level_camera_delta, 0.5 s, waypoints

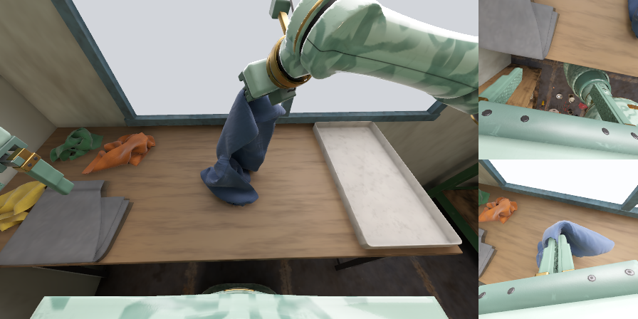R 29 220 356, -34 72 60, 87 -2 50, 3. L -350 257 145, 0 100 0, 100 0 0, 110. Base. Head 0 52. Camera 1369, 0 79 62, 100 0 0

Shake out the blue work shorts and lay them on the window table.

R488392511532507518497 L500500500 B500500500
